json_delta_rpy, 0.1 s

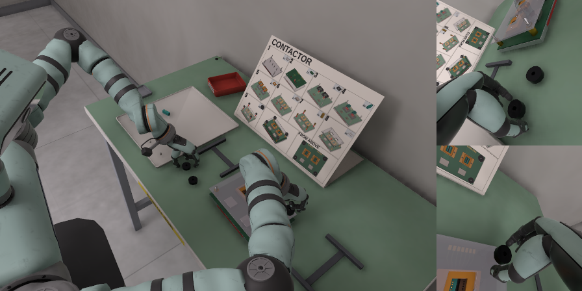R 624 -149 920, -1 1 -100, 88 -48 -1, 24, tips 13 14 104, 13 65 105, 5 37 62. L 483 162 874, 0 0 -100, -87 49 0, 26, tips 13 -13 105, 12 -66 106, 5 -37 62. Base. Camera 211 -488 1647, 36 61 -70, 86 -51 0

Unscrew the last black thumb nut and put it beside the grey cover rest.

{"right": {"position": {"x": -0.5, "y": -0.2, "z": 0.0}, "rotation": {"roll": -0.3, "pitch": -0.4, "yaw": -5.1}}, "left": {"position": {"x": 0.2, "y": 0.4, "z": -0.2}}}
